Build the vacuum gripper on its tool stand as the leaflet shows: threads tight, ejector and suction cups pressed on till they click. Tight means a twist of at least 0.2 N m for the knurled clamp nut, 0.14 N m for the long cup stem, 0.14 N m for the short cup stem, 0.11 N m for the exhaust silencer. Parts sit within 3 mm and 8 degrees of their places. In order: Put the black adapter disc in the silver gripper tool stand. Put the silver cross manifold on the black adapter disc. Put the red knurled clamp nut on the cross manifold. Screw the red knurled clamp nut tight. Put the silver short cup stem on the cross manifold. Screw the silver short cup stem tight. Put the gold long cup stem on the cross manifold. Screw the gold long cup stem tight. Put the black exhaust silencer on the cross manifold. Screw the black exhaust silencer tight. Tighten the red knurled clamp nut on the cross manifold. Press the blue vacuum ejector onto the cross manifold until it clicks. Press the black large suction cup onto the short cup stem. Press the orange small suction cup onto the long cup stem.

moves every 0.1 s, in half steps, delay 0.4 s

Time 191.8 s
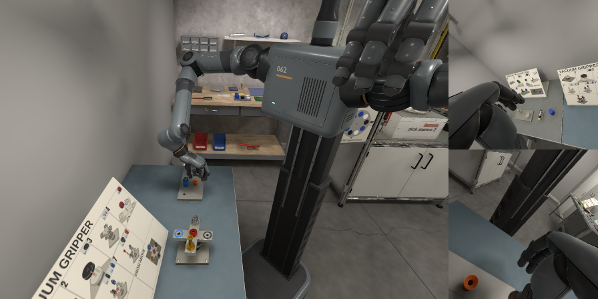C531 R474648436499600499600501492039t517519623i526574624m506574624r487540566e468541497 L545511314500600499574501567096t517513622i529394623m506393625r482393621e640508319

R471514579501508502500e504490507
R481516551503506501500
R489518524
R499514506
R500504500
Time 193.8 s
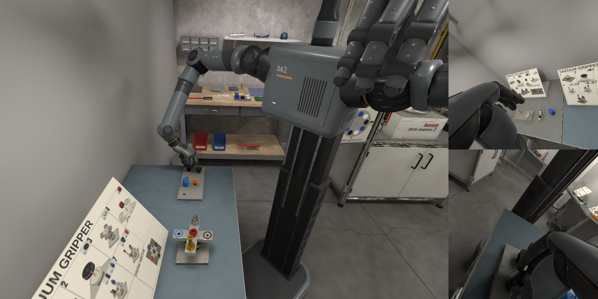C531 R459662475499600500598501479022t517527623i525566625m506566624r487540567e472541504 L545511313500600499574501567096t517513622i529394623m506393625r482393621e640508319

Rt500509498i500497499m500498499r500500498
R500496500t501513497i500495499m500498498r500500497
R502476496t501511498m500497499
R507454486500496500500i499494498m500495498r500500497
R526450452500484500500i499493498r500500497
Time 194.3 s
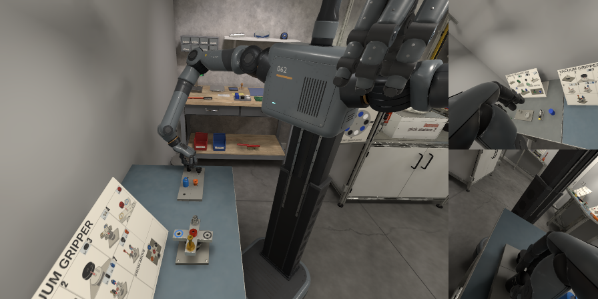C531 R459662475499600500598501479018t517528624i525563624m506561625r487540567e472540504 L545511313500600499574501567096t517513622i529394623m506393625r482393621e640508319

R546458417500474500500r500500497
R554472397500468500500t501510497r500500497
R557482390500464500500t501512497m500495498r500500497
R558488388499464498500t502514496i499492498m500494498e474538457
R558488388499464498500r500501498
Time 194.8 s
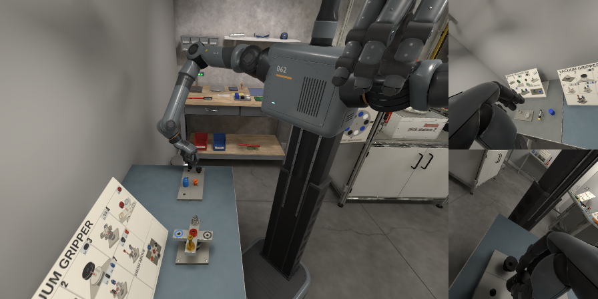C531 R463654468499600500599501486015t517530624i525562625m506561624r487540562e473535505 L545511314500600499574501567096t517513622i529394623m506393625r482393621e640508319

R555488387502464499500r500501498
R549490386502464499500m500494497
R543490380500462500500r500501499
R536488380500462500500
R528488379500462500500e487544382
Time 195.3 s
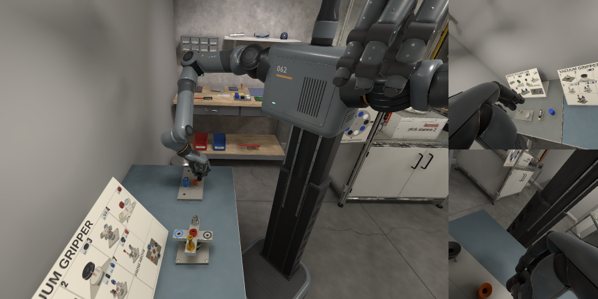C531 R478649438500600500598500519015t517530624i525562625m506561625r487541558e467542496 L545511313500600499574501567096t517513622i529394623m506393625r482393621e640508319

R519488377498462501500
R512488377498462501500
R511488375500462500500
R510490381500464500500
R508492389500466500500
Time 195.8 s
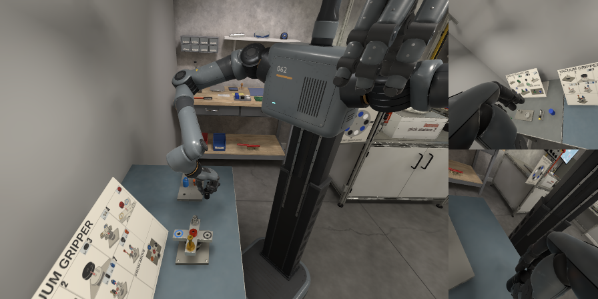C531 R488646406500600500585500552015t517530624i525562625m506561624r487542557e462558470 L545511313500600499574501567096t517513622i529394623m506393625r482393621e640508319

R508494406498470501500
R506498426498476501500
R504504455498484501500
R501506476498492501500
R499504491
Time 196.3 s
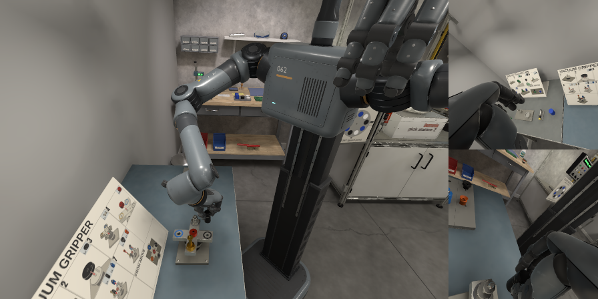C531 R491644374501600501563499578015t517530624i525562625m506561624r487542557e469563435 L545511313500600499574501567096t517513622i529394623m506393625r482393621e640508319

hold
hold
R500500500
R500500500501500502500
R502502499503500505500
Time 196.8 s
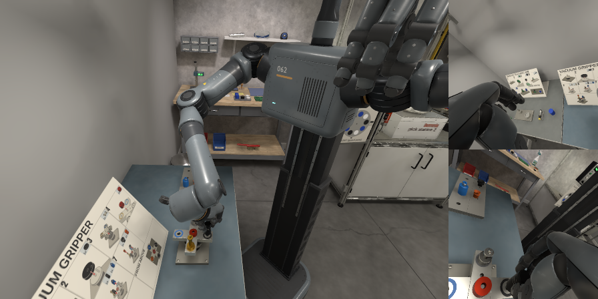C531 R492645365500600501555499584015t517530624i525562625m506561624r487542557e476564422 L545511313500600499574501567096t517513622i529394623m506393625r482393621e640508319

R502504499504500507500
R502506499
R501508502
R501508502
R500508500
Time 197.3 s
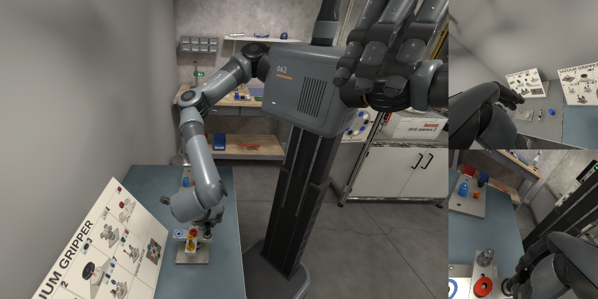C531 R492645365498600502555499584015t517530624i525562625m506561624r487542557e476564422 L545511313500600499574501567096t517513622i529394623m506393625r482393621e640508319

R500508500
R500508500
R500500500
hold
hold
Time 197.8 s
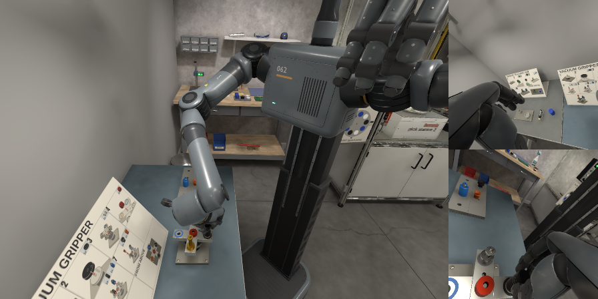C531 R492647365497600503555499584015t517531623i525562625m506561624r487542557e478565420 L545511314500600499574501567096t517513622i529394623m506393625r482393621e640508319

hold
hold
hold
R499500498500530500500
R499502498500566500500i499491497m500495499r500501499
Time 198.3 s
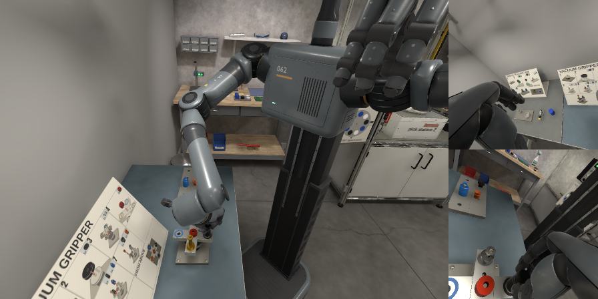C531 R492647365497600503555499584015t517531623i525562625m506561624r487542557e478565420 L545511313500600499574501567096t517513622i529394623m506393625r482393621e640508319

R499502498500594500500
R497502499500608500500e467514577
R497502499499616498500
R497502499499618498500
R498502501499620498500e479510617
R498502501500620500500
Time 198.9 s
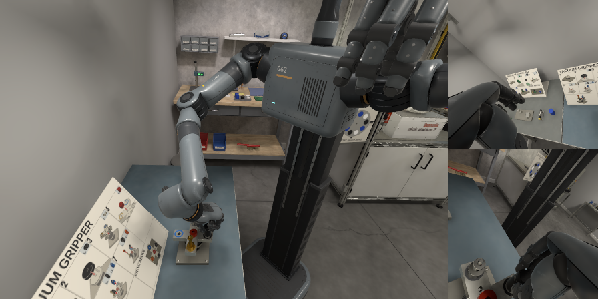C531 R492647365498600504589500545015t517531623i525563625m506561625r486543556e475567427 L545511314500600499574501567096t517513622i529394623m506393625r482393621e640508319

R498502501500610500500
R498502501498600501500
R500502500497596499500
R500502500497594499500e553558577
R502502499497596499500
